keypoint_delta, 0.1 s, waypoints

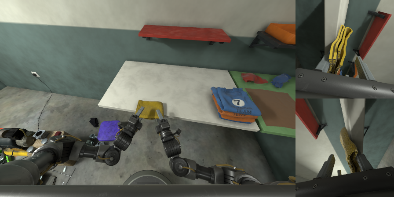R 65 567 364, -27 1 96, 0 100 0, 55. L -34 562 381, 46 0 89, 1 -100 0, 60. Base. Head 0 49. Camera 1391, 0 75 66, 100 0 0

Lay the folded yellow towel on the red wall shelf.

R501500503500508500499492499 L500500502500514501500491499 B499500500
